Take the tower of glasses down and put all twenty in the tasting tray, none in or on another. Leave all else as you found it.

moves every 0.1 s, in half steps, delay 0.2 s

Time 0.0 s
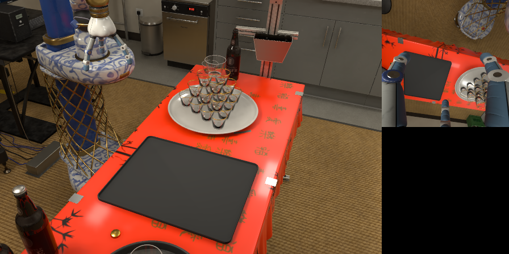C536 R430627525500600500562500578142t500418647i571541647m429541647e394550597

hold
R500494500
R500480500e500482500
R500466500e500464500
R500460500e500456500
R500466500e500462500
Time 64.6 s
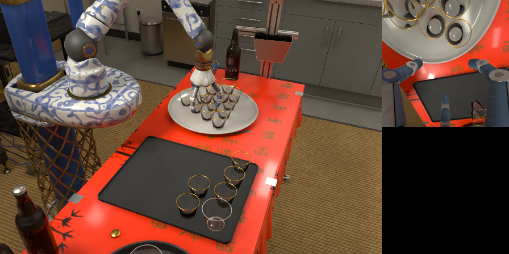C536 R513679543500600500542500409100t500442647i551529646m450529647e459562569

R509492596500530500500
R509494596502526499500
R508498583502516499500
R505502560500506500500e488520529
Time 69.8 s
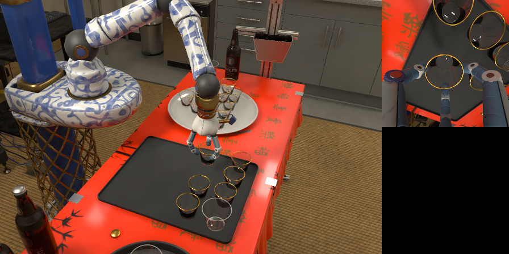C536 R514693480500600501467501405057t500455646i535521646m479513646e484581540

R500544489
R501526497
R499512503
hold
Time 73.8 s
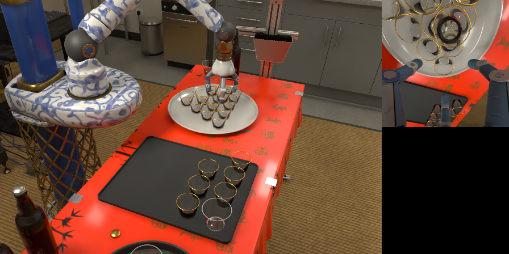C536 R533678560500600500586500450100t500441647i550529646m450529646e466571572

R514502561502492499500e498522522
R508510536
R504514516
R501510502
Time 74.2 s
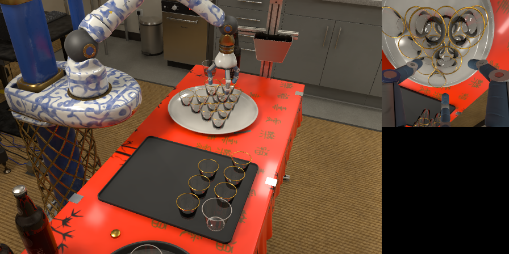C536 R537678576500600500592500461100t500441647i550529646m450529646e465575577

hold
hold
hold
hold
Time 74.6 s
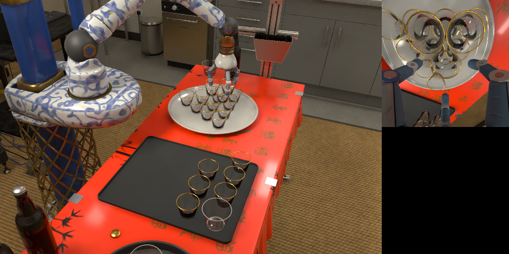C536 R537680576500600500592500461100t500441647i550529646m450529646e466577578

R498514501t500505500i494496501m505497500
R496530502t500511500i489494501m510494500
R498534501t500511500i489494500m511494500
R500530500t500508500i490494500m511494500
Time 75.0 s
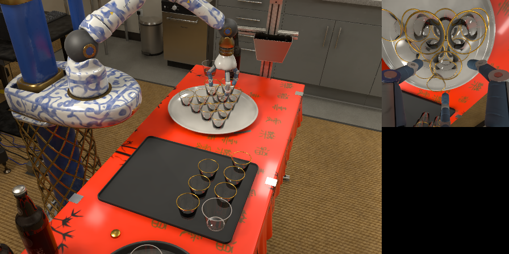C536 R537682577500600500592500461094t500445647i547527647m452527646e466578578

R500520500t500506500i490494500m510494500
R500508500t500510500i490494500m510494500
R499502498t500499500i501500500m510494500
Rm510494500
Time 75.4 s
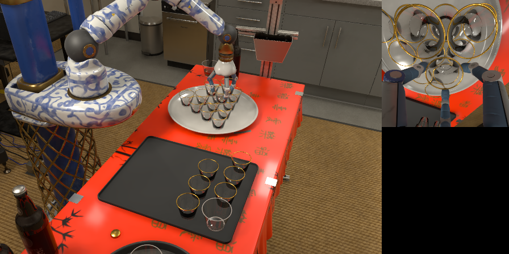C536 R537687577500600500592500461068t500455647i535521647m466520647e468581579

Rm510494500
Rt500502499i498498499m501500499
Rt500507499i493496498m502499498
Rt500510499i488493498m506497497
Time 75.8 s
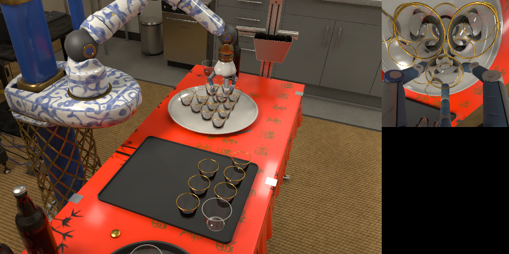C536 R537688576500600500592500461062t500453647i537521647m476514647e468581579

Rt500510498i488492497m509494496
Rt500509499
Rm509495497
hold
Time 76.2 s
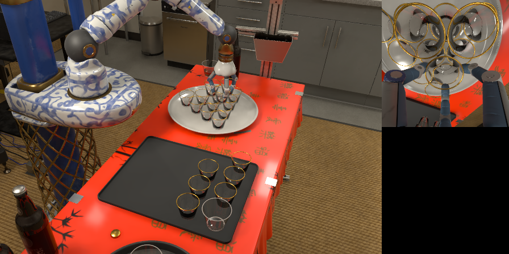C536 R537688576500600500592500461058t500456646i534521646m476514646e468581579

R500498500
R500486500
R498474494
R496470474
